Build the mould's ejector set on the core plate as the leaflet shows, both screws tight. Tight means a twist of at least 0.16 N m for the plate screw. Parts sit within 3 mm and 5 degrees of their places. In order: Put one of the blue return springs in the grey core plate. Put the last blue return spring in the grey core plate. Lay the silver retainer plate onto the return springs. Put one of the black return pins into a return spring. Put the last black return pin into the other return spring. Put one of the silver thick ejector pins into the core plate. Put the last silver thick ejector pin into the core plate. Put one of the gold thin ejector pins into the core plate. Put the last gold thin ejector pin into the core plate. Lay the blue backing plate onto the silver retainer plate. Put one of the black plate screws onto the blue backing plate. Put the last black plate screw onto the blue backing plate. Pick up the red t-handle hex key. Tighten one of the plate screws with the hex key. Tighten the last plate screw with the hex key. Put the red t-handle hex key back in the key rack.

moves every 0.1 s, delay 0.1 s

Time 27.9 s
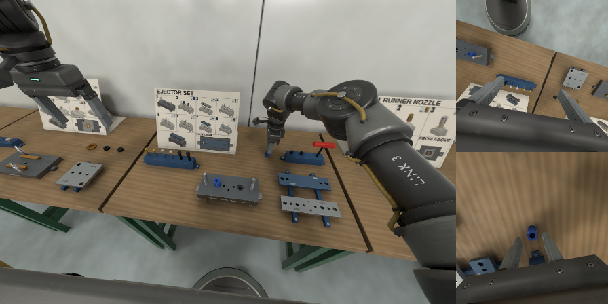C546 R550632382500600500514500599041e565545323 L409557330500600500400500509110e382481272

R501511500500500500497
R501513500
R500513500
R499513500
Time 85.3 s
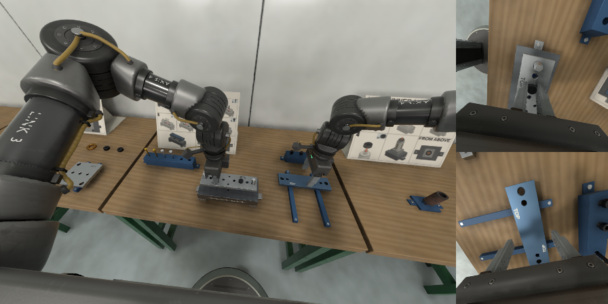C546 R580630340500600500514500599076e619531303 L489620331500600500514500599021e434523330

hold
hold
L500497500
L500493499
L500493499
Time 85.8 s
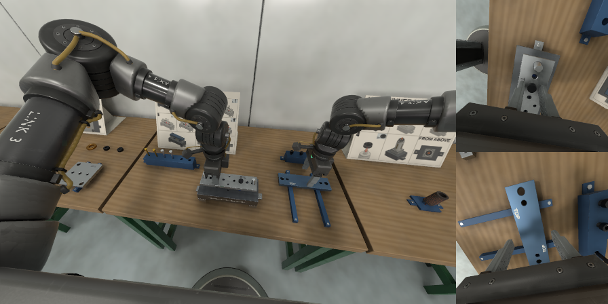C546 R580630340500600500514500599076e619531303 L489620331500600500514500599028e434522330

hold
hold
hold
L500496500
L500492501
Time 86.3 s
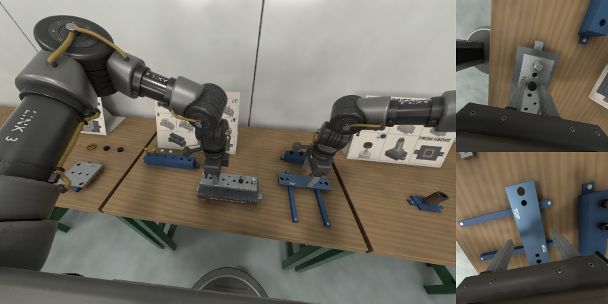C546 R580630340500600500514500599076e619531303 L489618331500600500514500599028e434521330

L497485503
L492482506500500500503
L482483513
L473489520
